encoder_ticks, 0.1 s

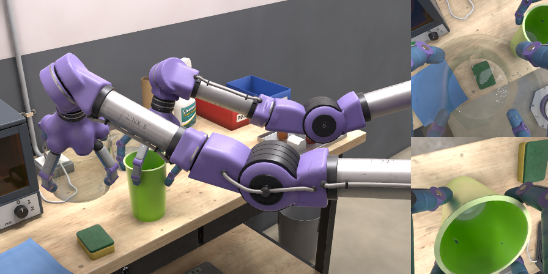R joints 63 -15 46 42 -116 50, 808 -17 1030, 21 23 -95, 98 2 22, 106, tips 0 -65 178, 61 0 178, 0 61 178, -63 -1 178. L joints 76 4 39 67 -119 123, 864 191 1170, 30 -41 -86, -26 -90 34, 147, tips 0 81 178, 74 -5 178, 2 -86 179, -83 -1 179. Camera 260 1030 1709, 30 -84 -44, -94 -33 -1
2765,1872,2568,2526,724,2614,106,0,-65,178,61,0,178,0,61,178,-63,-1,178,2917,2088,2488,2807,695,3445,147,0,81,178,74,-5,178,2,-86,179,-83,-1,179

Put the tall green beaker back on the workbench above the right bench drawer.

2764,1872,2571,2529,724,2614,91,0,-42,173,29,0,169,0,29,169,-30,0,170,2917,2088,2488,2807,694,3445,132,0,57,177,43,0,174,-8,-43,174,-42,-9,173
